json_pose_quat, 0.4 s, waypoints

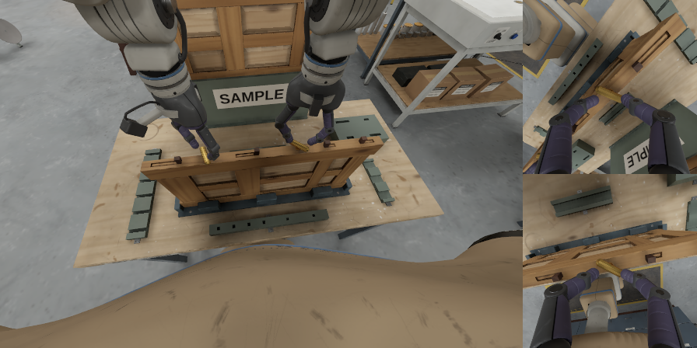R 345 -131 307, 0 0 -100, -25 -97 0, 32, tips 0 -24 146, 0 24 147. L 346 87 307, -1 -1 -100, 70 71 -1, 32, tips 0 25 146, 0 -24 147. Base. Camera 103 -9 610, 48 -7 -88, -13 -99 0
{"right": {"position": [0.345, -0.131, 0.307], "rotation": [0.001, -0.992, 0.126, 0.000], "gripper": 0.032, "thumb": [0.000, -0.024, 0.146], "index": [0.000, 0.024, 0.147]}, "left": {"position": [0.346, 0.087, 0.307], "rotation": [0.002, -0.381, -0.925, 0.004], "gripper": 0.032, "thumb": [0.000, 0.025, 0.146], "index": [0.000, -0.024, 0.147]}, "base": [0.000, 0.000, 0.000]}

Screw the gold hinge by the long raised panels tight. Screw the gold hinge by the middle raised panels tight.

{"right": {"position": [0.345, -0.131, 0.289], "rotation": [0.004, -0.999, -0.052, 0.000], "gripper": 0.028, "thumb": [0.000, -0.022, 0.145], "index": [0.000, 0.018, 0.145]}, "left": {"position": [0.345, 0.087, 0.288], "rotation": [0.001, -0.210, -0.978, 0.003], "gripper": 0.028, "thumb": [0.000, 0.021, 0.145], "index": [0.000, -0.019, 0.145]}}
